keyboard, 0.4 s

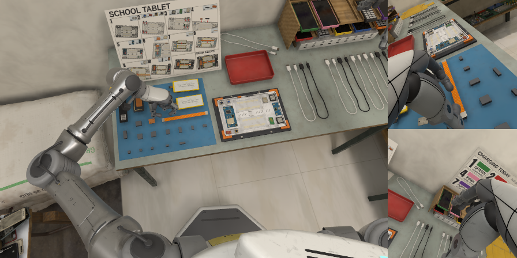R 429 490 460, 0 100 0, -6 0 100, 104, tips 9 -10 133, 25 112 135, 7 113 135, -11 113 131. L -123 906 408, 10 96 -25, -98 5 -18, 13, tips 16 -30 122, 18 -72 124, 7 -47 80, -11 -44 71. Base. Camera 956, -1 93 36, 100 1 0

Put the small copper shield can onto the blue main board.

L> a53 f9 w1 i1
